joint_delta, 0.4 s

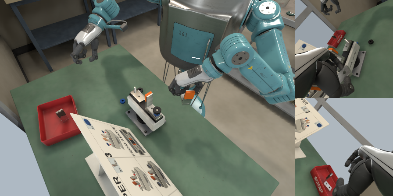R joints 122 58 -106 120 -139 63 -102, 593 -240 213, 43 0 -91, 91 0 43, 22, tips 16 21 106, 17 72 107, 6 44 74. L joints 72 33 -41 111 72 -92 4, 496 112 156, 0 2 -100, -55 84 2, 11, tips 19 -29 108, 18 -64 109, 6 -44 63. Torso joints 255. Base. Camera 885 196 622, -53 -31 -79, -52 86 1

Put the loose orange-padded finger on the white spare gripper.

R500501500500500499500501t500500500i500500500m500500500 L592344418450352441749489t502471481i506528479m500500500
